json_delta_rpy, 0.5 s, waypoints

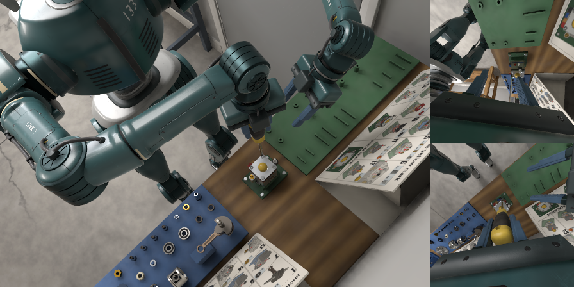R 423 89 240, -1 0 -100, 40 92 -1, 33. L 417 198 160, -22 -54 -81, 93 -38 0, 60. Base. Camera 692 -94 888, -42 14 -89, 66 72 -20

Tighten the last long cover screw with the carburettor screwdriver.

{"right": {"position": {"x": -1.1, "y": 1.4, "z": 0.7}, "rotation": {"roll": 0.5, "pitch": 0.0, "yaw": 63.4}, "grip": 0.00}, "left": {"position": {"x": 0.0, "y": 0.0, "z": -0.1}}, "base": {"forward": -0.1, "left": 0.1, "turn_left": 0.0}}
